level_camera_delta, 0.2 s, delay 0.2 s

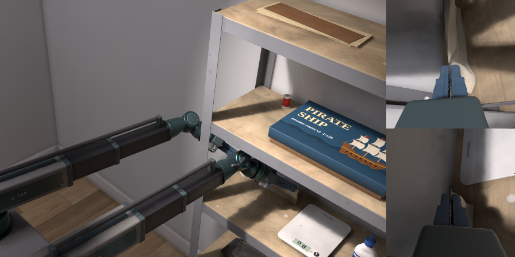R 420 1103 1251, 86 50 8, -41 78 -48, 2. L 251 1103 1400, 84 51 -18, -50 62 -60, 2. Camera 1993, 4 57 82, 100 -7 0

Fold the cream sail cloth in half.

R479520475488500511503 L481520477474502520502
